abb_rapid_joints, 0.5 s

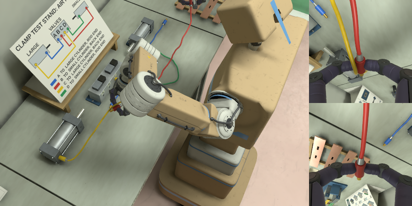R joints 143 27 -130 122 -74 20 142, 370 -325 194, 16 -31 -94, 88 47 0, 9, tips 0 -13 129, 0 12 130. L joints 140 28 -126 119 -75 18 141, 385 309 193, 20 25 -95, -87 50 -5, 8, tips 0 13 130, 0 -12 131. Torso joints 490. Base. Camera -11 786 1254, 23 -46 -86, -89 -46 1
T_ROB_R: MoveAbsJ [142.8,26.9,-130.3,121.6,-74.3,20.4,142.0], vmax, fine, tool0;
T_ROB_R: g_MoveTo 8.6;
T_ROB_R: Set_thumb [0.0,-13.5,128.8];
T_ROB_R: Set_index [0.0,11.8,129.7];
T_ROB_L: MoveAbsJ [139.9,27.8,-126.0,119.3,-75.1,18.4,140.7], vmax, fine, tool0;
T_ROB_L: g_MoveTo 8.5;
T_ROB_L: Set_thumb [0.0,12.6,130.0];
T_ROB_L: Set_index [0.0,-12.4,131.2];
Set_torso [490.1];
Set_base [0.0,0.0,0.0];

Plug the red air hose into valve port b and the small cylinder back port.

T_ROB_R: MoveAbsJ [142.6,26.7,-130.5,121.0,-74.2,20.3,141.6], vmax, fine, tool0;
T_ROB_R: g_MoveTo 0.0;
T_ROB_R: Set_thumb [0.0,3.8,116.4];
T_ROB_R: Set_index [0.0,-17.2,105.7];
T_ROB_L: MoveAbsJ [139.7,27.4,-126.0,118.9,-75.0,18.3,140.7], vmax, fine, tool0;
T_ROB_L: g_MoveTo 0.0;
T_ROB_L: Set_thumb [0.0,-7.1,114.9];
T_ROB_L: Set_index [0.0,19.2,105.0];
Set_base [0.1,-0.1,0.0];
